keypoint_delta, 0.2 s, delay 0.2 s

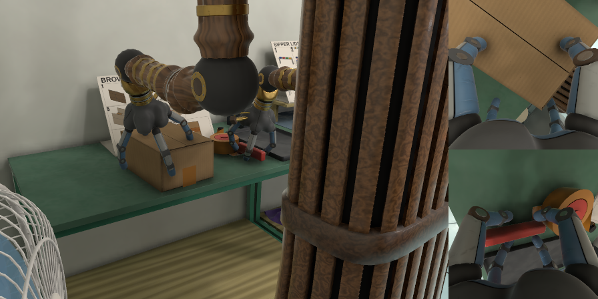R 91 463 1316, -20 94 27, 17 -24 95, 67, tips 0 -43 179, 43 0 179, 0 43 179, -44 0 178. L -193 388 1088, 12 91 39, 86 -29 41, 190, tips 0 105 179, 105 0 179, 0 -105 179, -105 0 179. Base. Camera 1296, 0 33 94, 100 -1 0

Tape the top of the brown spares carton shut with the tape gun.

R500500500502497513497504487t500509500i492500500m500493500r507500500 L502505501486510489513495496t500492502i483498505m500500500r500500500 B500500500
